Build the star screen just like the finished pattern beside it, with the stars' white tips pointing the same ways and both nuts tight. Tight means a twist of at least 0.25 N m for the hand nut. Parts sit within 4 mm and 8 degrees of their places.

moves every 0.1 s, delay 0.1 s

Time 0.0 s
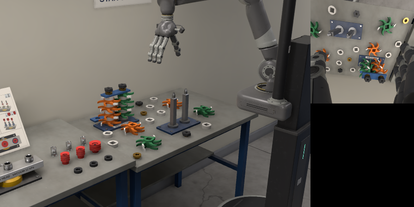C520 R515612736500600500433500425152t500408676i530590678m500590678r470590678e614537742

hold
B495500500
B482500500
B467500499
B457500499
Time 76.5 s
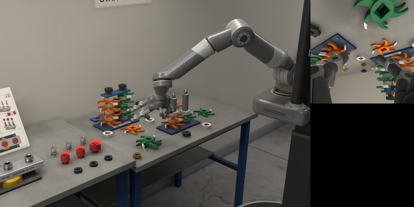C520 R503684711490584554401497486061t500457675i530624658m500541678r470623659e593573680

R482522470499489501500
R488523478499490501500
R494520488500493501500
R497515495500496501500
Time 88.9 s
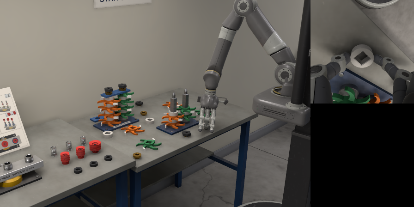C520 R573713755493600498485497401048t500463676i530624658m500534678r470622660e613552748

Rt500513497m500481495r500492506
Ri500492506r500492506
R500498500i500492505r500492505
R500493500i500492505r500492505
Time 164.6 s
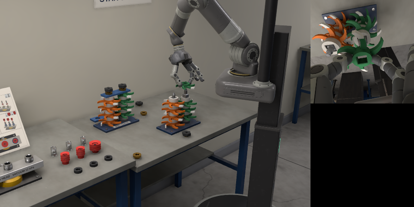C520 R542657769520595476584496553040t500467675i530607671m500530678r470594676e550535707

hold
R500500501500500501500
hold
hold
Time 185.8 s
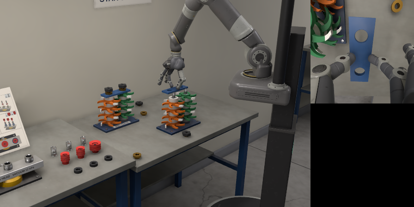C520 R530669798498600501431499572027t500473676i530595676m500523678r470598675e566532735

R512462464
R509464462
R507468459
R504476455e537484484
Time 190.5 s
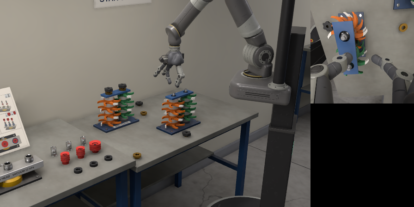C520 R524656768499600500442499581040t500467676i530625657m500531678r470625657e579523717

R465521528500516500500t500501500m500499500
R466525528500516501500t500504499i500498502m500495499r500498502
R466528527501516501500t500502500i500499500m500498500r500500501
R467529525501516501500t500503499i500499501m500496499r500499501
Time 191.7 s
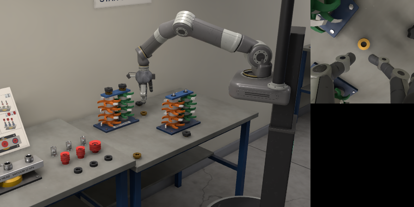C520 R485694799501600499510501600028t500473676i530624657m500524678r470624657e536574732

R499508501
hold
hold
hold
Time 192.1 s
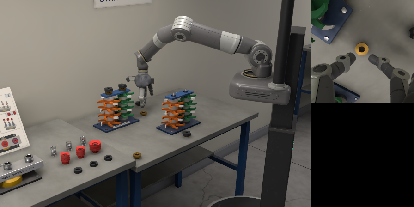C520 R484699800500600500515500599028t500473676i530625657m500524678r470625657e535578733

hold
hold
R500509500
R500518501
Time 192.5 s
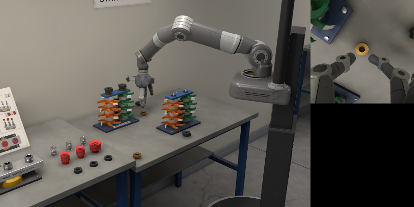C520 R484699799500600500515500599028t500473676i530625657m500524678r470625657e535577733

R500522502
R500520502
R500515500
R500510500t500505500m500496500
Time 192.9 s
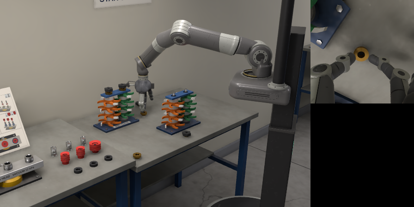C520 R484708800500600500515500599028t500473676i530625657m500524678r470625657e534583735

R500505500t500506500m500495500
Rm500495500
Rt500506500m500495500
R500501500t500506500m500495500
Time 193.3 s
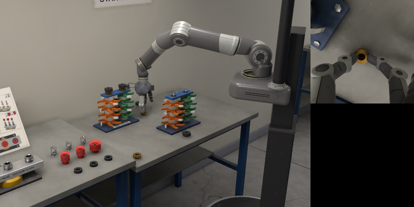C520 R484710800500600500515500599020t500477676i530625657m500520678r470625657e533585735

Rt500506500m500499500
Rt500501499m500498499
Rt500508496i500497503m500488495r500497503
Rt500514493i500493506m500477490r500493506
Rt500520491i500493506m500469485
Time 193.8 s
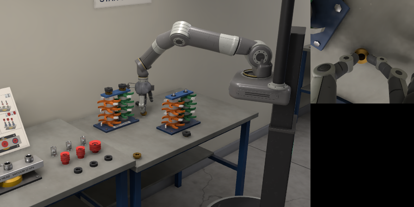C520 R484710800500600500515500599016t500480676i530624658m500520678r470624658e533585735

Ri500492506m500469486r500492506
Ri500492506r500492506
R500500500i500492506r500492506
R500499500i500492505r500492505
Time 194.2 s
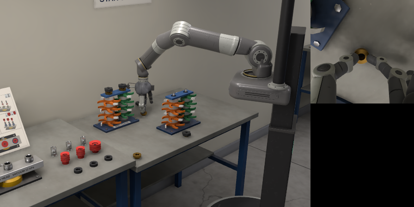C520 R484710800500600500515500599016t500480676i530614665m500519678r470614665e533585735

R500495500i500492505r500492505
R500488500i500492505r500492505
R501475499i500492505r500492505
R502463497500499500500i500492505r500492504
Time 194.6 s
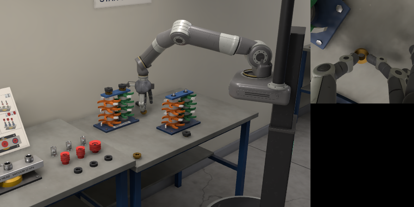C520 R484706800500600500515500599016t500480676i530605672m500519679r470605671e534583735

R507456492500496500500
R513455485500492500500e513462481
R520460477500489500500i500499500r500496502
R525465471500487499500
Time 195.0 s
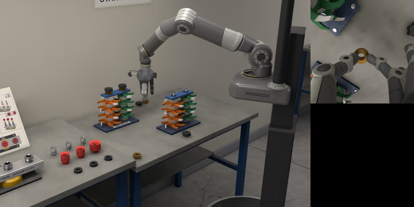C520 R488687795499600500507500600016t500480676i530598676m500519679r470598675e538568729

R528469469500486499500
R529471467500486499500i500498500
R529472466500486498500
R529472466499486498500i500497501
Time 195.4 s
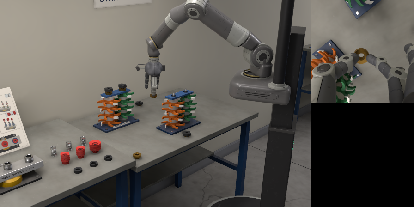C520 R500674781498600501486499599016t500480676i530597675m500519679r470595677e549549719

R529473466499487499500
R529473467500487499500
R530473466500486498500
R529475466500486498500
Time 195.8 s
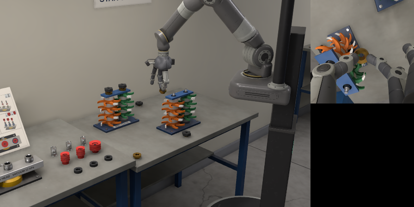C520 R513662766499600501466499594016t500480676i530595676m500519679r470595677e566533712

R526479470500488499500e539477490
R522485474499490499500
R516493481499493498500
R510499488500495499500
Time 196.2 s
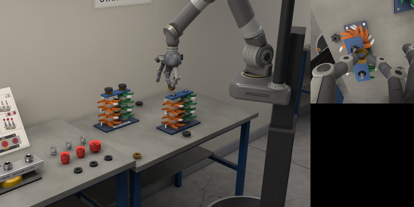C520 R524654754499600500451499587016t500480676i530594676m500519679r470595677e583522708

R505502494
hold
R500500500499500499500
hold
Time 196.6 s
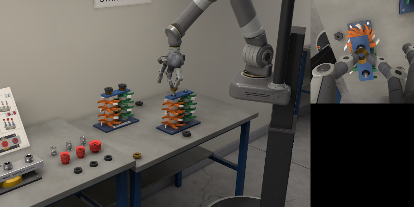C520 R526654752499600501448499585016t500480676i530594676m500519679r470595677e587520708

hold
R500505500501500500500
R500511499
R500513499
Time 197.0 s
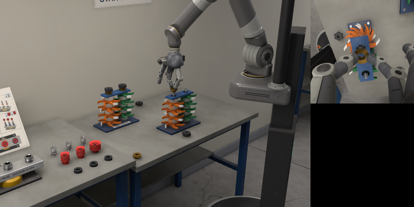C520 R526656751500600501448499585016t500480676i530594676m500519679r470595677e585521708

R500512500500500501500
R500510500
R501508500
R500507500
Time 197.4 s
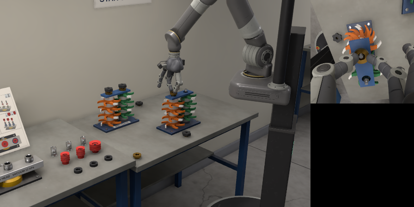C520 R525661751499600501448499585016t500480676i530594676m500519679r470595677e582523707

R500506499
R500504500
R500503500
R500502500
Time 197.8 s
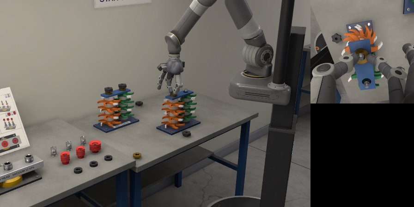C520 R525663751499600501448499585016t500480676i530594676m500519679r470595677e580524707

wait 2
R500502500t500518492i500503499m500473487r500503498
R500503500t500508496i500514493m500485493r500514492
Rt500497499i500521488m500500498r500522487
R500502500t500493500i500516490m500505500r500521487
R500500500t500492500i500516489m500506500r500516489
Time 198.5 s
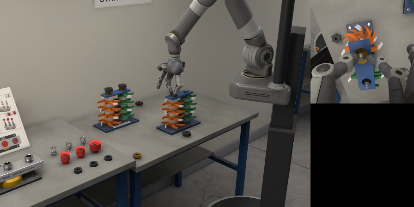C520 R525664751499600501448499585016t500480675i530606671m500519678r470606670e580524707

R500498500t500492501i500513490r500511491
R500494500t500493501
R499489498t500498500
R495483490501500500500t500501500
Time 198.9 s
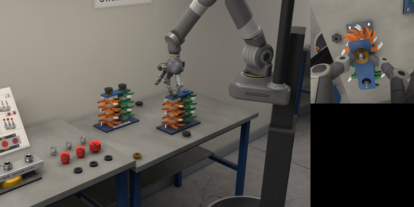C520 R525663751499600501448499585028t500473676i530622659m500525678r470622659e580523707

R489481478501500499500m500499500
R482487465502499497500
R476496457502499496500e495511472
R474503453502499496500e489516469
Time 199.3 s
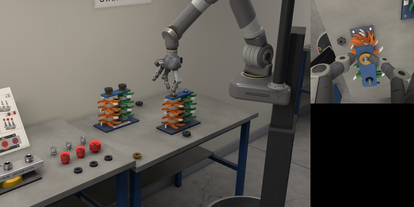C520 R521656742500600502448498585028t500473676i530625657m500525678r470625657e585522703

R475508453501498497500e486518470
R476512454501498497500e484520472
R476515456502499497500
R475517456502499497500
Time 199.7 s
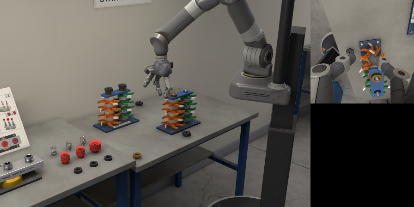C520 R510659722506600505446499584028t500473676i530625657m500524678r470625657e579530689

R476518456501499497500
R477520457501499497500
R477522458501499498500
R477523458501499498500
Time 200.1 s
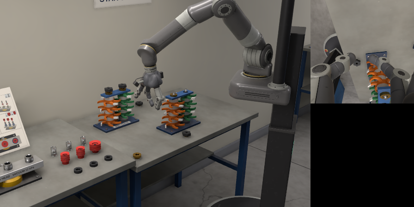C520 R500667702512599509445499583028t500473676i530625657m500524678r470625657e571542678

R477524458502498497500e483538479
R478526459502498497500e482541481
R478528460502499497500e482542485
R479530462501499497500e480545490
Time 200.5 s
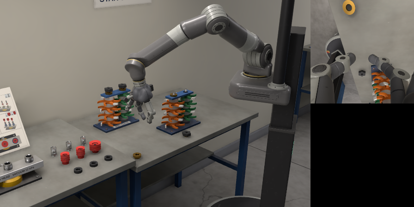C520 R490678684517598513443499582028t500473676i530625657m500524678r470625657e563559669

R480532464501499497500
R483532471502499498500
R488530479501499498500
R493523488500499498500
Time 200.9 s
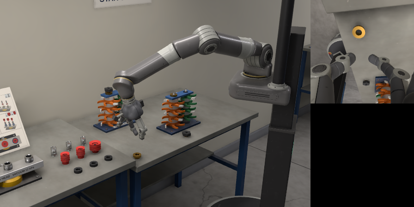C520 R482689670521596516442499581028t500473676i530625657m500524678r470625657e554580666

R496516496500499499500
R498508499
hold
hold
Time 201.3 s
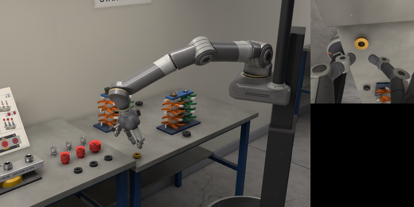C520 R480699665524595518441500580028t500473676i530625657m500524678r470625657e551590667

hold
R499508501
R499517501
R499522501
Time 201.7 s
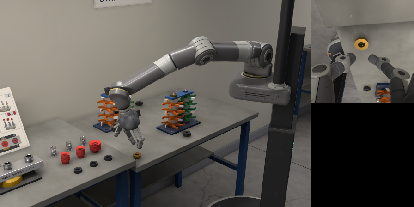C520 R479699665524596517441500580028t500473676i530625657m500524678r470625657e551591667

R499521500
R500515500
R500510501t500503500m500496500
Rt500504500m500495500
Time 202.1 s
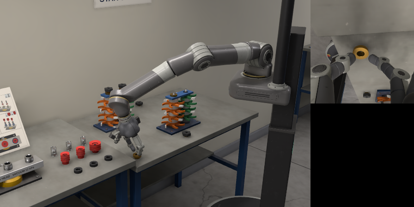C520 R479709665524595518441500580028t500473676i530625657m500524678r470625657e549597668

R500502501t500504500
Rt500504500m500495500
Rt500504500m500495500
Rt500504500m500495500
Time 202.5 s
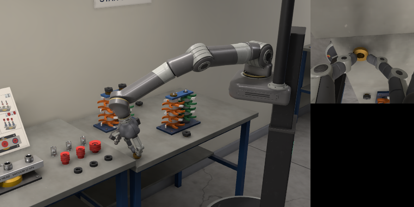C520 R479710665524596517441500580019t500477675i530625657m500519678r470625657e549598668

Rt500501500m500495500
Rt500499500m500494500
hold
Rm500494500
Rm500493499
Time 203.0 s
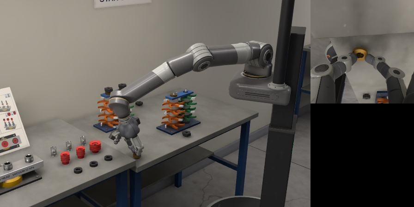C520 R479710665523596517441500580016t500477676i530625657m500516679r470625657e549597668

Rm500493499
R501502499t500504499m500493497
Rt500511496i500497503m500483492r500495504
R501501499t500519493i500493506m500473486r500493506
R501500499t500521492i500491508m500469484r500493506
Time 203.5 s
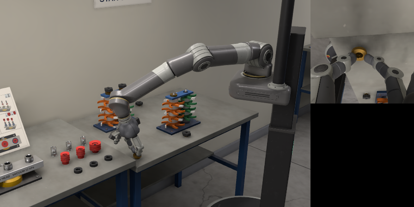C520 R479710665523596518441500580015t500475676i530624658m500514679r470622658e549598668

R501496500i500492507r500492506
R501489501t500519493i500492506m500472486r500492506
R501476502t500514495i500492506m500479490r500492506
R503465504t500510496i500493505m500485493r500492505
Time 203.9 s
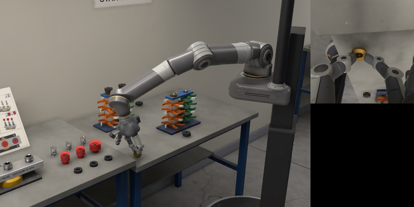C520 R479708665523596517441500580015t500475676i530614666m500514679r470614665e549596668

R508459512500499500500t500511496i500494504m500483492r500492505
R513459521t500513495i500498502m500480491r500492505e515460496
R518464530501498500500t500515494m500477489r500492505e517459498
R522470534501497499500t500517494m500475488r500492504e516459503
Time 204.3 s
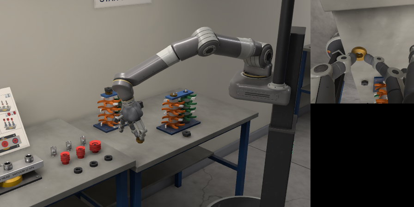C520 R483689672522596517440500580015t500475676i530608670m500514679r470604672e554580666

R524475538501497499500t500519493m500472486e515462506
R524477539500497499500t500521492m500469484e515465507
R525479540500497499500r500497501
R524480540501497499500
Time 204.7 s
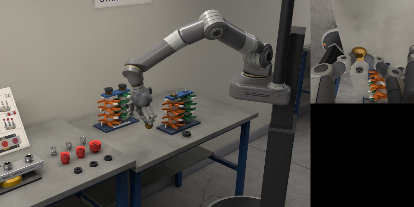C520 R493679688522596518436500577015t500475676i530607671m500514679r470597675e561562669

R525481541501497499500r500498501
R525480541501497500500
R525480541501497500500
R525481540501496499500
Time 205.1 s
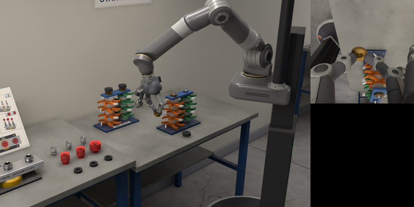C520 R504670706520596520432499574015t500475676i530607671m500514679r470595676e568548675

R524481540501496499500
R525481541501497499500e515479515
R525482541501497499500
R525483541501496500500
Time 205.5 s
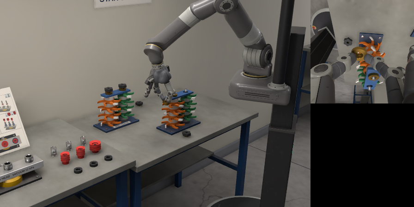C520 R515662724519596521429499570015t500475676i530607671m500514679r470595676e575537682

R525483541501496500500
R525484541501496499500
R525485541501496499500
R525486541501496500500
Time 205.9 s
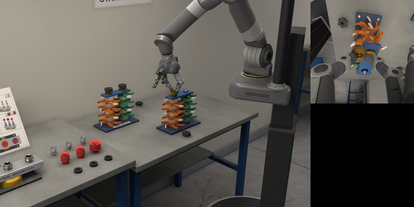C520 R526655742518596523424498565015t500475676i530607671m500514679r470595676e582528692

R526488542500496500500e514486519
R526491542500495499500e511489518
R522497537501495499500
R518503530501495500500
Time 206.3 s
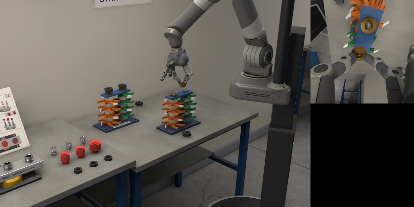C520 R537651760516596524420499560015t500475676i530607671m500514679r470595676e588521701

R512508519501496500500
R506510509501498500500
R501506503
R500502500
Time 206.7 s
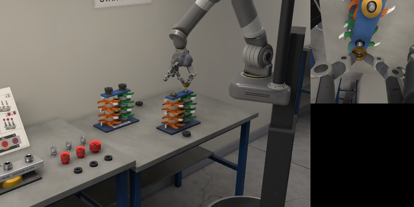C520 R542654768515596525417498556015t500475676i530607671m500514679r470595676e588520705

hold
hold
R500505500
R500511500
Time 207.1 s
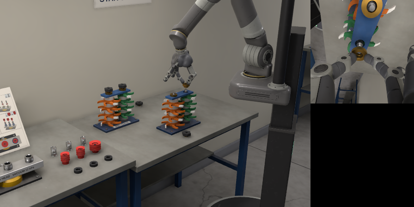C520 R541654768515596525417498556015t500475676i530607671m500514679r470595676e588520705

R499513501499500500500
R499513500
R500510500
R501508500
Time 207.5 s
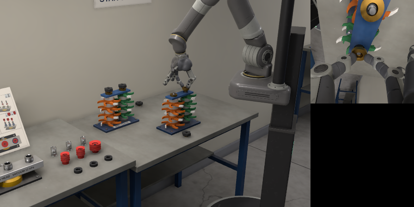C520 R541660768515596525417499556015t500475676i530607671m500514679r470595676e583523705

R500506500
R500506500
R500505500
R500503500
